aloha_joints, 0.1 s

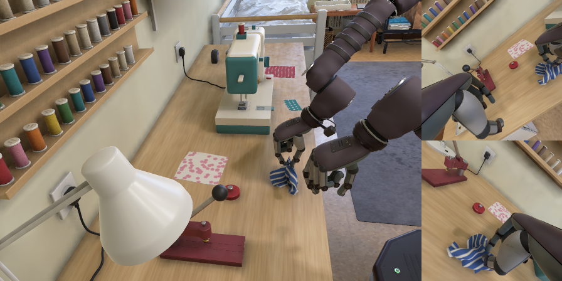R joints -25 48 -7 89 109 -24 -105, 655 27 56, 5 0 -100, 100 3 5, 0, tips 15 27 140, 17 41 141, 7 38 65, -9 37 57, -23 35 52. L joints -37 14 -54 128 -135 -4 117, 568 259 166, 0 0 -100, -100 0 0, 20, tips 15 -16 140, 15 -67 140, 6 -35 80, -9 -32 70, -22 -32 62. Torso joints 461. Camera 677 841 674, 20 -81 -55, -98 -19 -8
[-0.653, 0.236, -0.940, 2.238, -2.348, -0.066, 2.045, 0.17, 0.015, -0.016, 0.140, 0.015, -0.067, 0.140, 0.006, -0.035, 0.080, -0.009, -0.032, 0.070, -0.022, -0.032, 0.062, -0.430, 0.843, -0.115, 1.557, 1.901, -0.423, -1.841, 0.00, 0.015, 0.027, 0.140, 0.017, 0.041, 0.141, 0.007, 0.038, 0.065, -0.009, 0.037, 0.057, -0.023, 0.035, 0.052, 0.461]

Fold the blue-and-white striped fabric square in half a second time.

[-0.654, 0.235, -0.940, 2.239, -2.348, -0.066, 2.045, 0.17, 0.015, -0.016, 0.140, 0.015, -0.067, 0.140, 0.006, -0.035, 0.080, -0.009, -0.033, 0.070, -0.022, -0.032, 0.062, -0.429, 0.809, -0.092, 1.570, 1.924, -0.451, -1.871, 0.00, 0.016, 0.037, 0.137, 0.018, 0.032, 0.136, 0.007, 0.038, 0.065, -0.009, 0.037, 0.057, -0.023, 0.035, 0.052, 0.461]
